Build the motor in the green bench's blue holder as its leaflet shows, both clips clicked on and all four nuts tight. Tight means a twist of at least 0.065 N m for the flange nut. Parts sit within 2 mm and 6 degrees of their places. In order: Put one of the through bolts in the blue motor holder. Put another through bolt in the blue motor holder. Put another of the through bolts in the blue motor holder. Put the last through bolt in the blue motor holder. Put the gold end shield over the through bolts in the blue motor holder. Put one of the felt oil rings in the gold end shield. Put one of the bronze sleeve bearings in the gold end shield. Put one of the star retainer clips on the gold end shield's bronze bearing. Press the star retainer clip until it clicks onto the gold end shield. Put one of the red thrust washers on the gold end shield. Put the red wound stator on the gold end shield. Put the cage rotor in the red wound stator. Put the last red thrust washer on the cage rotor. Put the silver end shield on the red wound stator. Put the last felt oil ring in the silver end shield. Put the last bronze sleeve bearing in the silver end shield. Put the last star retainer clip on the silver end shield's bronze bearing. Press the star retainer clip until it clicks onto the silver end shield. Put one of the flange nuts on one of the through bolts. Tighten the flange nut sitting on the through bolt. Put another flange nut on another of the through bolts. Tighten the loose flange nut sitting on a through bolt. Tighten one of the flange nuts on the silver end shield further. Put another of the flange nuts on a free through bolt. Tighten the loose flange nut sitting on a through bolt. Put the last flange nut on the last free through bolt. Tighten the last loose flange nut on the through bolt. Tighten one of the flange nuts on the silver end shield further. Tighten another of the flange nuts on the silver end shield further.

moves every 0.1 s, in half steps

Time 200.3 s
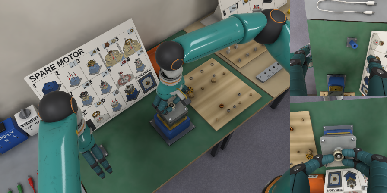C556 R510660347500600500418501443015t500482630i512514631m488514631e577611375 L450650307500600500444500583126t500576646i512426647m488426647e469609237

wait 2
Rt500502499i500498499m500498499
Rt500499500i500499500m500499500
Rt500498500i500502500m500502500
Rt500497500i500503500m500503500
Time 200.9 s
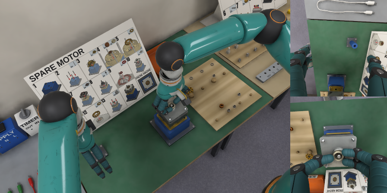C556 R510660347500600500418501443016t500481630i512515631m488515631e577611376 L450650307500600500444500583126t500576646i512426647m488426647e469609237

Rt500496500i500506500m500506500
Rt500498500
hold
hold
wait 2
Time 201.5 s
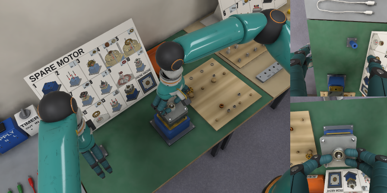C556 R510660347500600500418501443024t500479630i512520631m488520631e577611376 L450650307500600500444500583126t500576646i512426647m488426647e469609237

R500496500m500500499
R500486500
R500474500
R500464500
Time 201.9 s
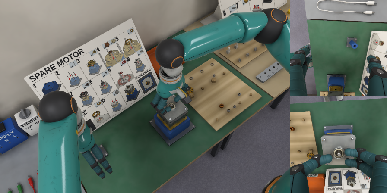C556 R510657347500600500418500443024t500479630i512520631m488520630e577610375 L450650307500600500444500583126t500576646i512426647m488426647e469609237

R500468500
R499484499
hold
hold
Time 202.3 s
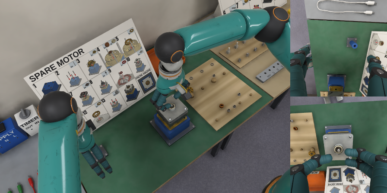C556 R509653347500600500418500443024t500479630i512520631m488520630e577609374 L450650307500600500444500583126t500576646i512426647m488426647e469609237

hold
R526502510t500502499i500498499m500499500
R556506518t500507497i500494497m500495498e553496531
R582510528t500502499i500498499m500498500e577500542
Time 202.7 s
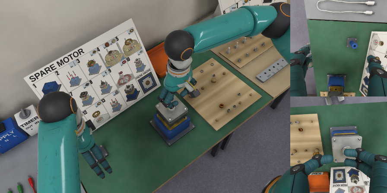C556 R517654350500600501418501443018t500482628i512517630m488518630e583608378 L450650307500600500444500583126t500576646i512426647m488426647e469609237

R597518530t500506497i500494498m500495498e592506544
R598534531t500500501i500499500m500499500e597512541
R592552529499500499500t500504499i500496499m500496499
R582568525t500498502i500502501m500501501
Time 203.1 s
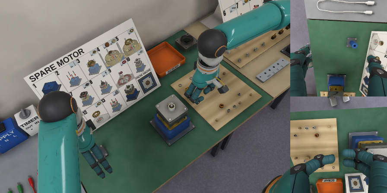C556 R538663357500600501418500443012t500485628i512514629m488515629e603611387 L450650307500600500444500583126t500576646i512426647m488426647e469609237

R575580524499498499500m500502502
R572584524t500497502i500503502
R571582523m500501501
R561570519
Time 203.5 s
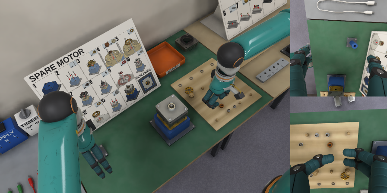C556 R553681362500600500418500442017t500482630i512517631m488517631e620618391 L450650307500600500444500583126t500576646i512426647m488426647e469609237

R546554514
R525530509
hold
hold
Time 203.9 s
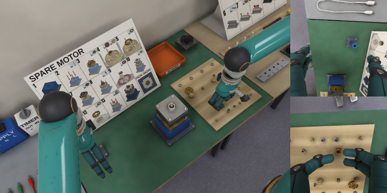C556 R558686363500600500418500442017t500482630i512517631m488517631e626621391 L450650307500600500444500583126t500576646i512426647m488426647e469609237

hold
R500510500
R501522501499502501500
R501524501e503502500
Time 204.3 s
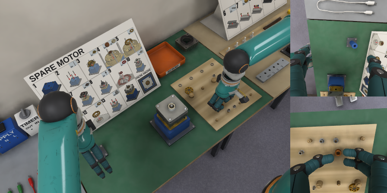C556 R558689363500600500418500443017t500482630i512517631m488517631e626622391 L450650307500600500444500583126t500576646i512426647m488426647e469609237

R501518501
R500514500
R500516500
hold
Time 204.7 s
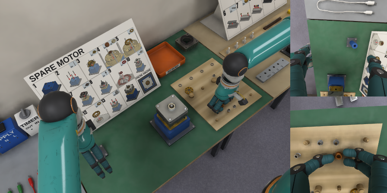C556 R558693364500600500418500443017t500482630i512517631m488517631e626622391 L450650307500600500444500583126t500576646i512426647m488426647e469609237

hold
hold
R500500500t500506500i500495500m500495500
hold
Ri500495500m500495500
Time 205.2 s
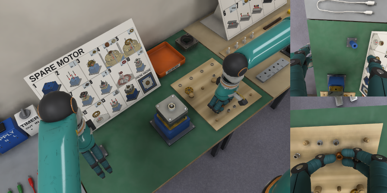C556 R558693364500600500418499443009t500487630i512513631m488513631e626623391 L450650307500600500444500583126t500576646i512426647m488426647e469609237

Rt500504500i500495500m500495500
Rt500498500i500495500m500499500
Ri500497500
Rt500501498i500499498m500498498
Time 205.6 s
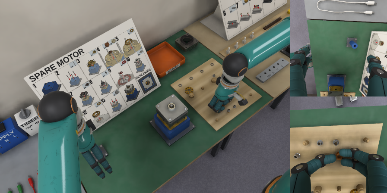C556 R558693364500600500418499443007t500486630i512509631m488511631e626622391 L450650307500600500444500583126t500576646i512426647m488426647e469609237

Rt500503498i500499498m500497498
R500496500i500499499
R500488500m500498499
R500476500
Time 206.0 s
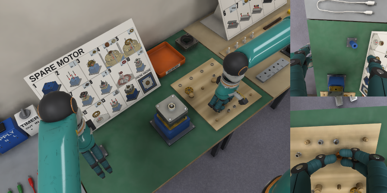C556 R558691364499600500418499443006t500487629i512509630m488511630e626622391 L450650307500600500444500583126t500576646i512426647m488426647e469609237

R500466500
R500468500
hold
hold
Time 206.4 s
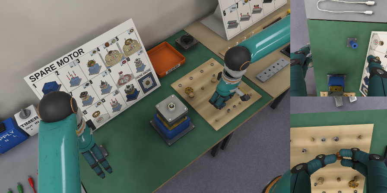C556 R558686363499600500418499443006t500487629i512509630m488511630e627620391 L450650307500600500444500583126t500576646i512426647m488426647e469609237

Rm500497499
hold
hold
R483480495i500498499
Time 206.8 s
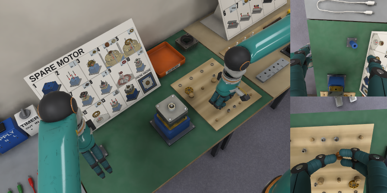C556 R558686363500600500418500443005t500487629i512509630m488511631e627620391 L450650307500600500444500583126t500576646i512426647m488426647e469609237

R462460488
R447444482
R439436481
R435432480e430470488
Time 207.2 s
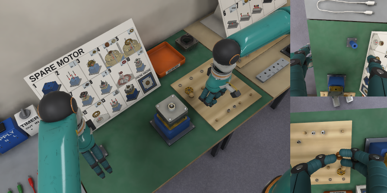C556 R546673360500600500418499443005t500487629i512509630m488511631e616617390 L450650307500600500444500583126t500576646i512426647m488426647e469609237

R435430480
R435432480
R434436478
R428446476
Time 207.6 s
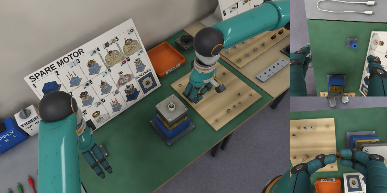C556 R532658355500600499418499443005t500487629i512509630m488511631e601611386 L450651307500600500444500583126t500576646i512426647m488426647e469609237

R419462473
R413480471e417486461
R415492472
R434504478
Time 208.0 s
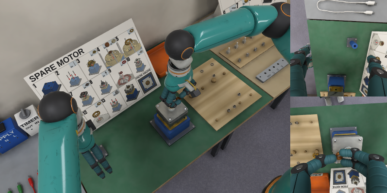C556 R514654349500600499418500443005t500487629i512509630m488511631e583609378 L450651307500600500444500583126t500576646i512426647m488426647e469609237

R458512487501500501500
R481512494
hold
R500500500
hold
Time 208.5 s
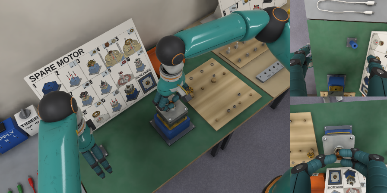C556 R510656347500600500418500443005t500487629i512509630m488511631e578610375 L450650307500600500444500583126t500576646i512426647m488426647e469609237

hold
R500502500
R500506500
R500508500
R500508500
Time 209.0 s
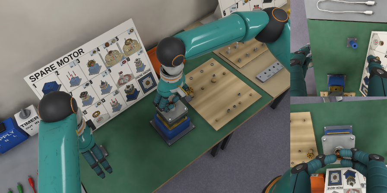C556 R510657347500600500418500443005t500487629i512509630m488511631e578610375 L450650307500600500444500583126t500576646i512426647m488426647e469609237

R500508500
R500508500
R501508501
R501508501
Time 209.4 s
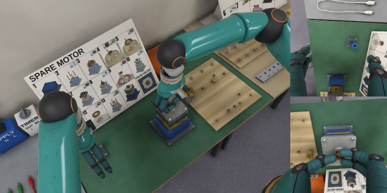C556 R510659347500600500418500443005t500487629i512509630m488511631e578611376 L450650307500600500444500583126t500576646i512426647m488426647e469609237

R500508500
R500506500
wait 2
R500500500
hold
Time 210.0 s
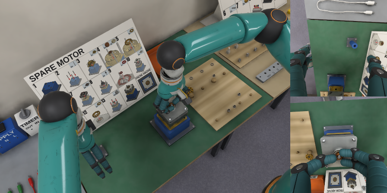C556 R510660347500600500418500443005t500487629i512509630m488511631e578612376 L450650307500600500444500583126t500576646i512426647m488426647e469609237

Rt500501500i500499499
Ri500499500m500499500
Rt500499500i500501500m500501500
Rt500498500i500503500m500503500
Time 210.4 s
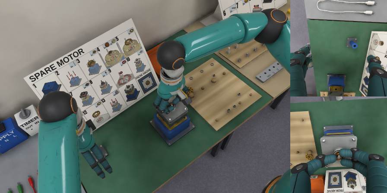C556 R510660347500600500418500443006t500487629i512509630m488511631e578612376 L450650307500600500444500583126t500576646i512426647m488426647e469609237

Rt500496500i500504500m500504500
Rt500498500i500505500
Rt500499500
hold
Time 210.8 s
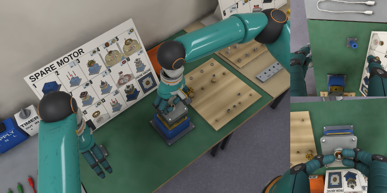C556 R510660347500600500418500443013t500484629i512514630m488515631e578612376 L450650307500600500444500583126t500576646i512426647m488426647e469609237

Rt500497500i500504500m500503499
R500490500t500495500i500506500m500505499
R500480500i500505500m500505500
R500468500
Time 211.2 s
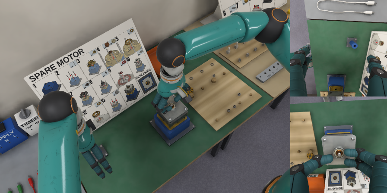C556 R510657347500600500418500443022t500480629i512519630m488519630e578611376 L450650307500600500444500583126t500576646i512426647m488426647e469609237

R500464500
R500476500
hold
R500500500
hold
R502500504t500496500i500503500m500503500
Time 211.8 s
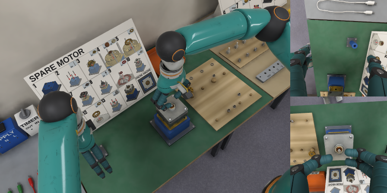C556 R510653347500600500418499443023t500479629i512520631m488520631e578609375 L450650307500600500444500583126t500576646i512426647m488426647e469609237

R513504522500510500500t500494500i500506500m500506500
R524506545500520500500t500494500e535498521
R538510569500528500500e550498528
R546514584500536500500
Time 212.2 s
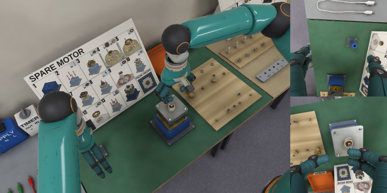C556 R515654356500600500411499454035t500473629i512525631m488525631e585609379 L450650307500600501444500583126t500576646i512426647m488426647e469609237

R546530587500540500500
R544544580500542500500
R536564565501542499500
R530584551501540499500e538530521
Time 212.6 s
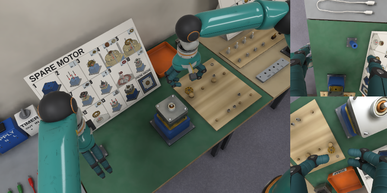C556 R524664373500600500401500484036t500473629i512526631m488526631e597614386 L450650307500600500444500583126t500576646i512426647m488426647e469609237

R525594544500540500500e532532518
R524590543500538500500e525530514
R521576537500532500500
R516558527500524500500
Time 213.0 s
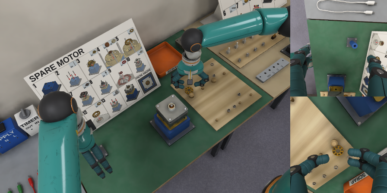C556 R529683382500600500401500512036t500473629i512526631m488526631e603620389 L450651307500600500444500583126t500576646i512426647m488426647e469609237

R508530515500514500500
hold
hold
R499500499500470500500
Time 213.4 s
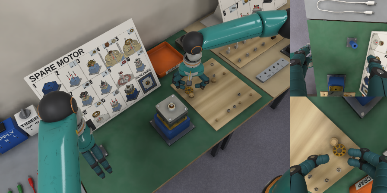C556 R530687384500600500402500518036t500473629i512526631m488526631e603622390 L450650307500600500444500583126t500576646i512426647m488426647e469609237

R497500497500440500500
R497500497500430500500
R496500499501434501500
R497500500501460501500
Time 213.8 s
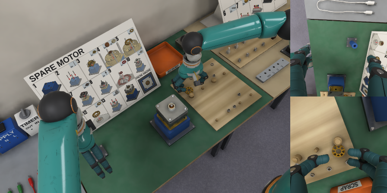C556 R529687384500600500404500471036t500473629i512526631m488526631e603624390 L450650307500600500444500583126t500576646i512426647m488426647e469609237

R499500499500486500500
hold
R500500500
R501502501
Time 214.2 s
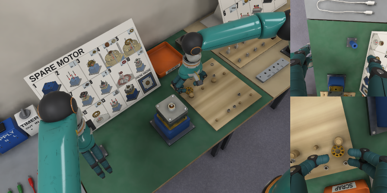C556 R529687384500600500406500465036t500473629i512526631m488526631e603624390 L450650307500600500444500583126t500576646i512426647m488426647e469609237

R501512501
R501522501e496502502
R500522500
R500518500
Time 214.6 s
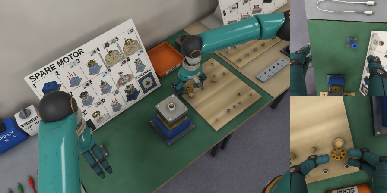C556 R529690384500600500406500466036t500473629i512526631m488526631e603624390 L450650307500600500444500583126t500576646i512426647m488426647e469609237

R500518500
R501516501
hold
R500504500
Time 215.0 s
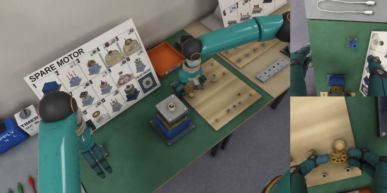C556 R529693384500600500406500466036t500473629i512526631m488526631e603626390 L450650307500600500444500583126t500576646i512426647m488426647e469609237

Rt500506500i500496500m500496500
R500500500i500495500m500495500
Ri500495500m500495500
Rt500503500i500495500m500495500
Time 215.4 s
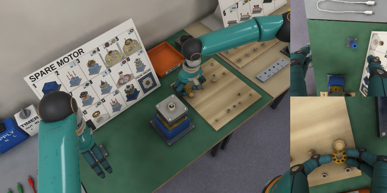C556 R529693384500600500406500466026t500478629i512521631m488521631e603626390 L450650307500600500444500583126t500576646i512426647m488426647e469609237

Rt500499500i500495500m500499500
Rt500498500i500499500
Rt500500499i500499499m500498499
Rm500498499
Rt500502499i500498499m500497499
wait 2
R500492500
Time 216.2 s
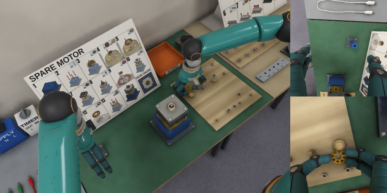C556 R529693384500600500406500466026t500477629i512520630m488520631e603626390 L450650307500600500444500583126t500576646i512426647m488426647e469609237

R500482500
R500470500
R500464500
R499474499
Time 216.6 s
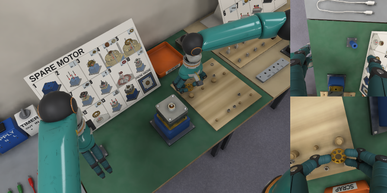C556 R529687384499600500406500466026t500477629i512519630m488520631e603624390 L450650307500600500444500583126t500576646i512426647m488426647e469609237

Rt500503499
R500500500
Ri500498499m500497499
R499496499
R492476488500496500500
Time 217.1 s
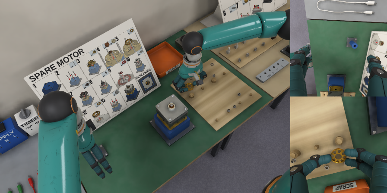C556 R529686384500600500406500466026t500477629i512519630m488520631e603623390 L450650307500600500444500583126t500576646i512426647m488426647e469609237

R484450473500492500500
R478426459501490499500e475464486
R475414453500488500500e468458482
R473410452500486500500i500497499e469460480
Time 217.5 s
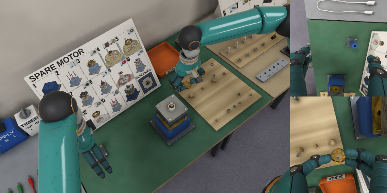C556 R525672376500600500409500459026t500477629i512519630m488520631e598617387 L450651307500600500444500583126t500576646i512426647m488426647e469609237

R472414451500486500500e463464478
R465432437499486499500e450466472
R459450426499488499500
R454474416500488500500
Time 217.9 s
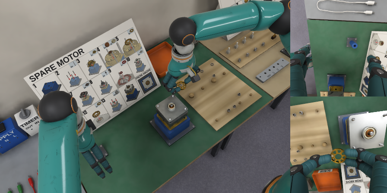C556 R518656363500600500414500450025t500477629i512519630m488520631e589610381 L450650307500600500444500583126t500576646i512426647m488426647e469609237

R454490413500486500500
R462504428500490500500
R475512453500494500500
R489512477
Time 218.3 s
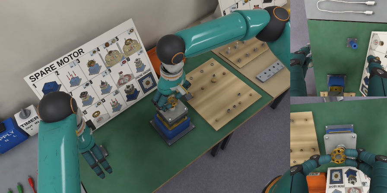C556 R510656348501600500418501443025t500477629i512519630m488520631e578609375 L450651307500600500444500583126t500576646i512426647m488426647e469609237

hold
hold
hold
R500502503
R499506504
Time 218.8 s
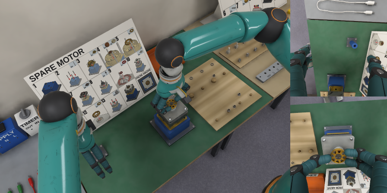C556 R510657347500600500418501443025t500477629i512519630m488520631e577610375 L450650307500600500444500583126t500576646i512426647m488426647e469609237

R500510503
R501514501
R500514500
R500512500
